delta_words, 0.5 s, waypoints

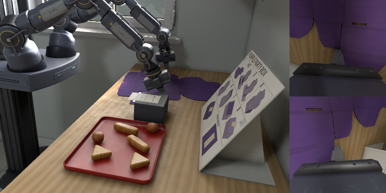R 113 422 1006, 45 89 -3, 89 -45 -9, 0. L 154 422 1434, 18 97 15, -98 17 11, 0. Base. Camera 437, 2 38 93, 100 -5 0

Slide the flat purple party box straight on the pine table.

R left 73 near 7 tipaway 1 cw 6 tipleft 12 L left 27 near 14 cw 6 B500500500
